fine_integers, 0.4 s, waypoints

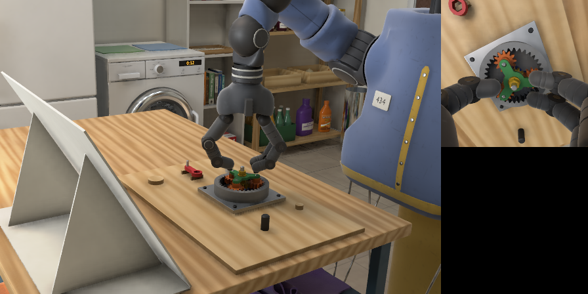R 636 38 70, 0 -1 -100, -90 44 0, 33, tips 0 -29 159, 15 27 160, -15 27 161. Camera 1212 891 450, -50 -81 -31, -86 51 3
63563,3816,7045,16603,-26621,87,3324,0,-2877,15879,1517,2688,16032,-1517,2707,16053

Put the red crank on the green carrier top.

65636,-3436,8769,17502,-26065,52,3368,0,-2932,15886,1517,2666,16019,-1517,2719,16044
